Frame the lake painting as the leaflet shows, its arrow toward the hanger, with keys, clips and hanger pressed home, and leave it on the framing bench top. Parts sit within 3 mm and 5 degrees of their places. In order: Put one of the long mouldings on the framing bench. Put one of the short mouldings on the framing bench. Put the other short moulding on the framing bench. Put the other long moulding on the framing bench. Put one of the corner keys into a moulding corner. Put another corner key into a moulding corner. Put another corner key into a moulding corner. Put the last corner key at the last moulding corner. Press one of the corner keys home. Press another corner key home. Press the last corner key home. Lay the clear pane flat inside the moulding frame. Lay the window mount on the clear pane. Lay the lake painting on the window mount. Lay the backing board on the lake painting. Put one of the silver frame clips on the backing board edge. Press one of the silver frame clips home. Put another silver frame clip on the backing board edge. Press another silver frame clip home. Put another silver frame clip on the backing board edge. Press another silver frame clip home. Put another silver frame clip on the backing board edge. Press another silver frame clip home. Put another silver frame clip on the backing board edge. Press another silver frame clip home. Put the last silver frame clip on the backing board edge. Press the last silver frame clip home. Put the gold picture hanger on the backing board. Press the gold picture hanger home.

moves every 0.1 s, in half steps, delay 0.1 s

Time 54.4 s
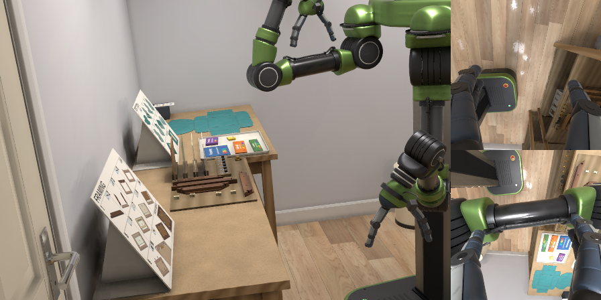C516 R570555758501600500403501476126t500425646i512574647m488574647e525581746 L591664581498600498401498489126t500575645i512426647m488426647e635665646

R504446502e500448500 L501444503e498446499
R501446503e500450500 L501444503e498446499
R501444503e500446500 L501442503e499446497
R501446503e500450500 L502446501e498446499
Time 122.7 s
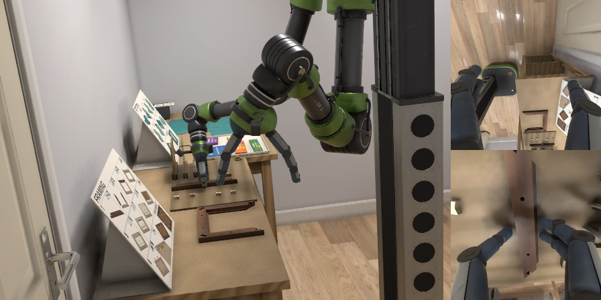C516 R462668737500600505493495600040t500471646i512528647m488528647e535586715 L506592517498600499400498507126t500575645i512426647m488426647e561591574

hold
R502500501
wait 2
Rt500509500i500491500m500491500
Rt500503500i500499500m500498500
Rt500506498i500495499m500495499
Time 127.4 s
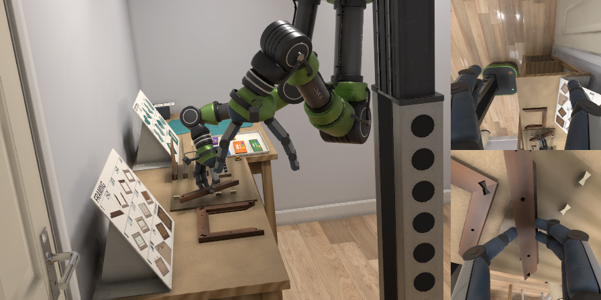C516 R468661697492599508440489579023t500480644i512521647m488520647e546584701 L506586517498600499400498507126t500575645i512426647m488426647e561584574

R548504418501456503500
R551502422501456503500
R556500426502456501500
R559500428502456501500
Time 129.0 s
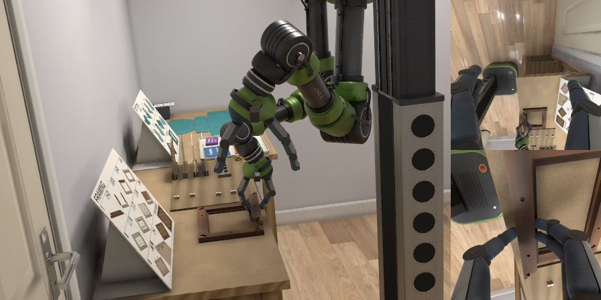C516 R505664656486599500401486496023t500480645i512520647m488520647e566586701 L506586517498600499400498507126t500575645i512426647m488426647e561584574

R500524500
hold
hold
hold
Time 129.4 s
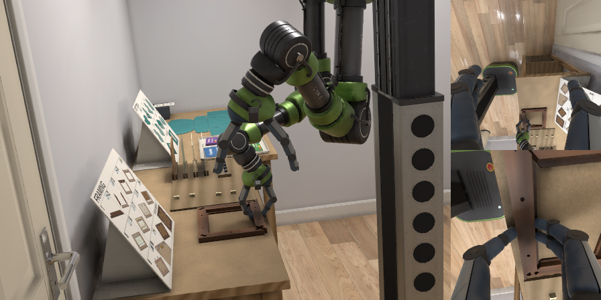C516 R505669655492600500401492494023t500480645i512520647m488520647e562586699 L506586517498600499400498507126t500575645i512426647m488426647e561584574

hold
hold
hold
R500500500
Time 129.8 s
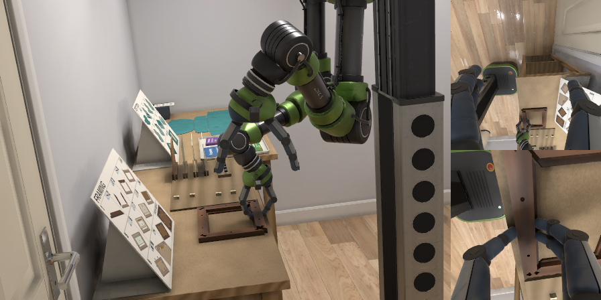C516 R505669655492600499401492494023t500480645i512520647m488520647e562586699 L506586517498600499400498507126t500575645i512426647m488426647e561584574

R500500500
R499502502
R499502502
R497502503
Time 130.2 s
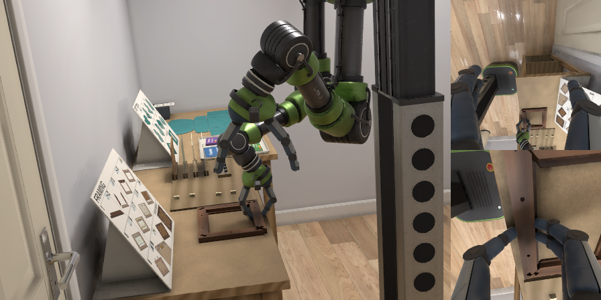C516 R505670655492600499401492494023t500480645i512520647m488520647e562586699 L506586517498600499400498507126t500575645i512426647m488426647e561584574

hold
R497500503
R497500501501500498500
R497500501
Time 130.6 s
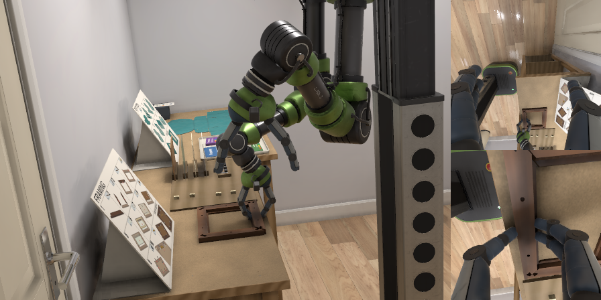C516 R504670655492600500401492494023t500480645i512520647m488520647e561586698 L506586517498600499400498507126t500575645i512426647m488426647e561584574

R497500501
R499502502
R499502502
R499502502
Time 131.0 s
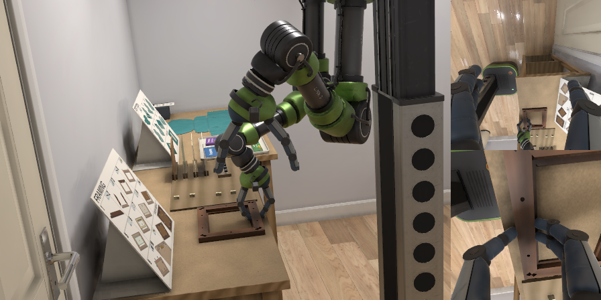C516 R504670655493600500400493494023t500480645i512520647m488520647e560586698 L506586517498600499400498507126t500575645i512426647m488426647e561584574

R499502502
hold
R502504501
hold
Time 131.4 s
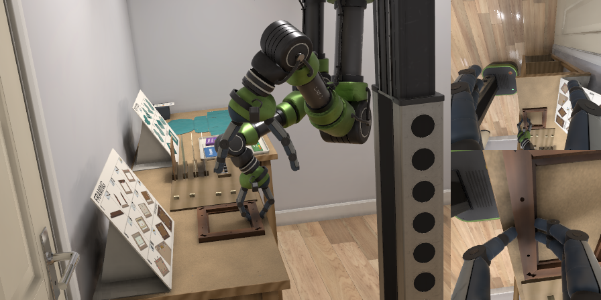C516 R504671655493600500400493494023t500479645i512520647m488520647e560586697 L506586517498600499400498507126t500575645i512426647m488426647e561584574

R501498503
R501498503
hold
hold
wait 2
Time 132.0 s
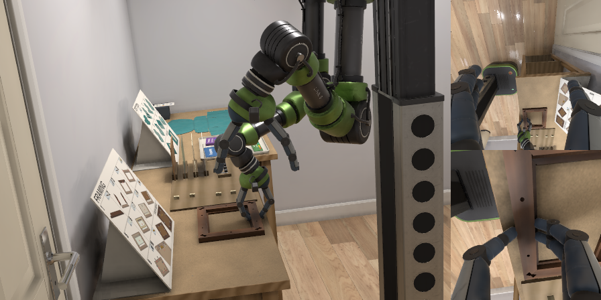C516 R503671655493600500400493494023t500479645i512520647m488520647e560586697 L506586517498600499400498507126t500575645i512426647m488426647e561584574

hold
R500500500
hold
hold
R500498500
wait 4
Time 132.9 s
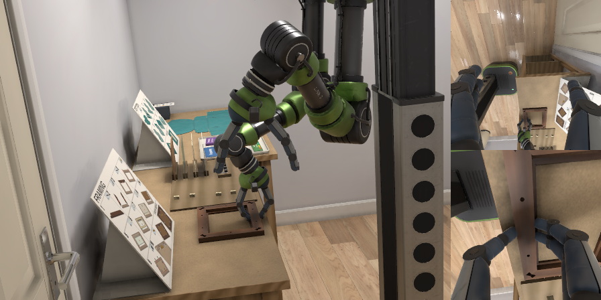C516 R503670655493600500400493494023t500479645i512520647m488520647e560586697 L506586517498600499400498507126t500575645i512426647m488426647e561584574

hold
hold
R499498502
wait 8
Rt500506498i500494498m500494498
Rt500501500i500499500m500499500
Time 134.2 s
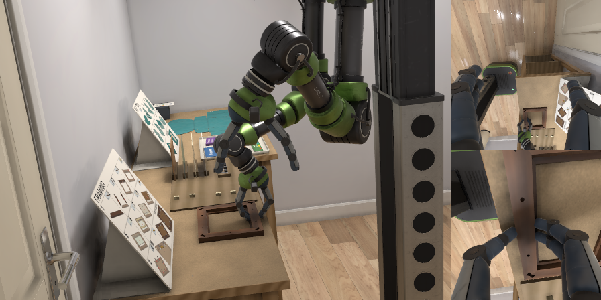C516 R503670655493600500400493494023t500479645i512520647m488520647e559586697 L506586517498600499400498507126t500575645i512426647m488426647e561584574

Rt500498500i500502500m500502500
Rt500497500i500503500m500503500
Rt500496500i500504500m500504500
Rt500495500i500505500m500505500
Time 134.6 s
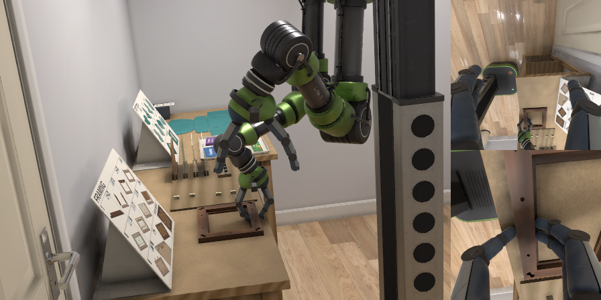C516 R503670655493600500400493494029t500477645i512522647m488522647e559586697 L506586517498600499400498507126t500575645i512426647m488426647e561584574

hold
hold
hold
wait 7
R499480502
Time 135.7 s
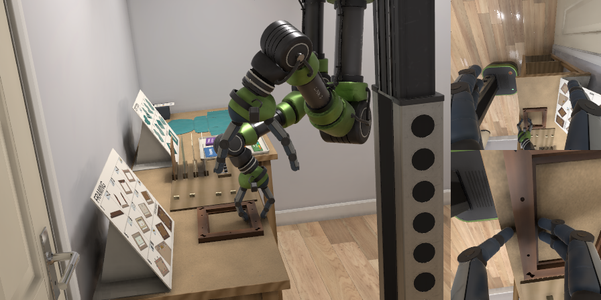C516 R503670655493600500400493494037t500472645i512527647m488527647e559586697 L506586517498600499400498507126t500575645i512426647m488426647e561584574

R495462502498500504500
R478440501499504513500
R458428501499510522500
R445420502501514529500
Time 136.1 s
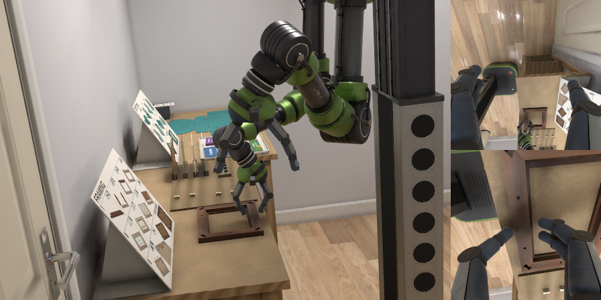C516 R501664655489599500401489495037t500472645i512527647m488527647e561586698 L506586517498600499400498507126t500575645i512426647m488426647e561584574

R440420503499516532500
R445424502500514530500
R454432502499514528500
R466446503499510522500
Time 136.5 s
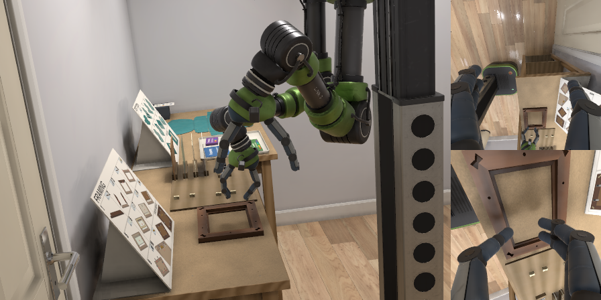C516 R491651655473596501404473503037t500472645i512527647m488527647e563586699 L506586517498600499400498507126t500575645i512426647m488426647e561584574

R477460503498508514500
R488476503499504508500
R494488504
hold
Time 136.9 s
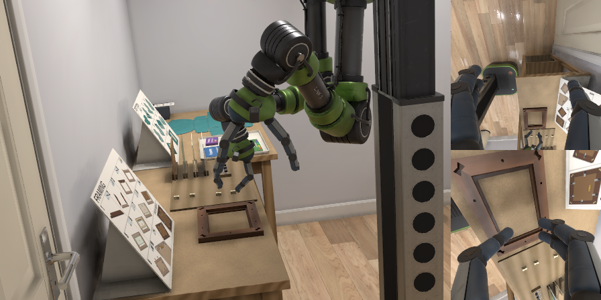C516 R486645655465594502407465507037t500472645i512527647m488527647e564586700 L506586517498600499400498507126t500575645i512426647m488426647e561584574

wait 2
Rt500497501i500503500m500503500
Rt500486504i500514503m500514503
Rt500473504i500530503m500526503
Rt500464501i500535501m500538500
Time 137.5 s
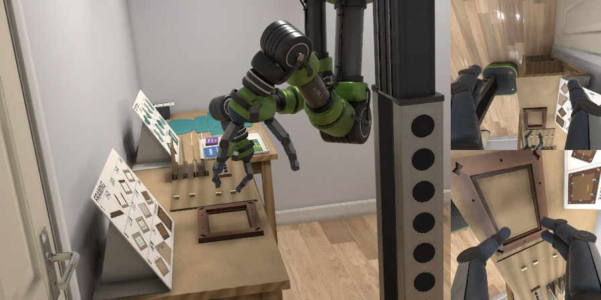C516 R486645655465594502407465507054t500464648i512535649m488535649e564586700 L506586517498600499400498507126t500575645i512426647m488426647e561584574

Rt500468497i500533497m500534497
Rt500479496
Rt500489497
hold
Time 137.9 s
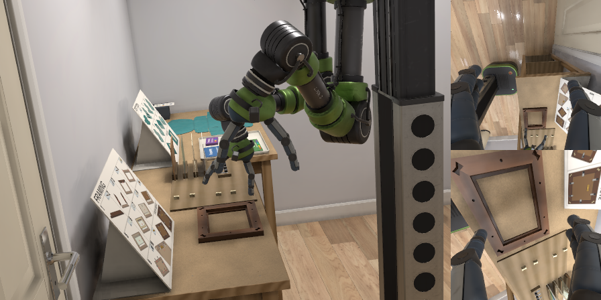C516 R486645655465594502407465507126t500428647i512572647m488572647e564586700 L506586517498600499400498507126t500575645i512426647m488426647e561584574

hold
R497502512500508500500t500508500i500493500m500492500
R494506524498516499500t500512500i500489500m500489500
R489512541495526496500t500511499i500490499m500490499
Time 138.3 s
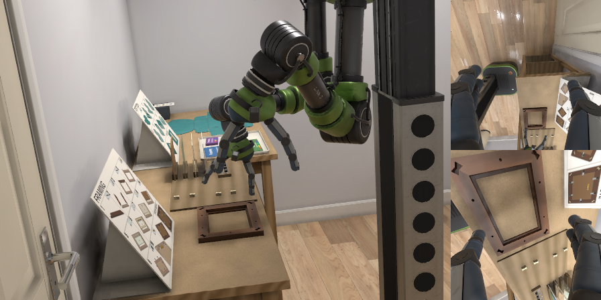C516 R486645656465594503407465509122t500429646i512569647m488568647e564586700 L506586517498600499400498507126t500575645i512426647m488426647e561584574

R486516553494534493500t500510499i500490499m500490499
R483516560494538493500t500511500i500490500m500490500
R484516563494540493500t500512500i500488500m500488500
R486516562494542493500t500512500i500488500m500488500
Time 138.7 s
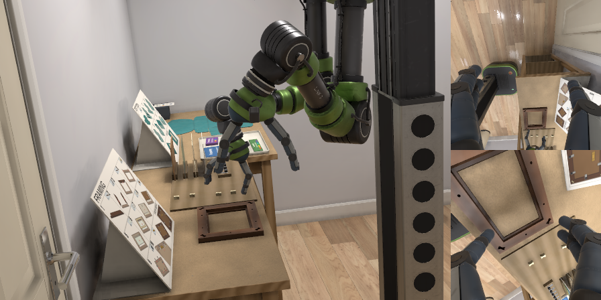C516 R484647664469595506409469527094t500444646i512555647m488555647e564586700 L506586517498600499400498507126t500575645i512426647m488426647e561584574

R491516561494542493500t500512497i500489498m500489497
R494516560494542493500t500512492i500488492m500488492
R495514561492540492500t500513485i500488486m500487485
R497514562492542492500t500512487i500488486m500488487
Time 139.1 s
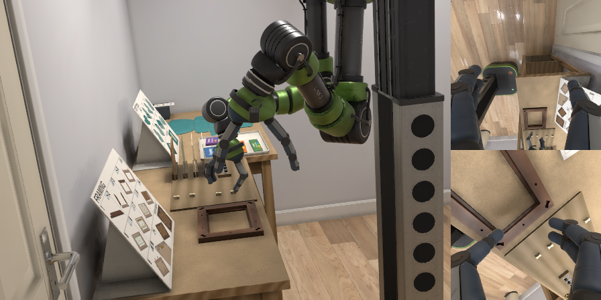C516 R482650675475596509417474549062t500459640i512539642m488539641e565586700 L506586517498600499400498507126t500575645i512426647m488426647e561584574

R500514561492542492500t500511492i500490492m500490492
R501514559494542493500t500511497i500490497m500490497
R501514557493540495500t500510499i500490499m500489499
R504512556492540494500t500502499i500498499m500499499
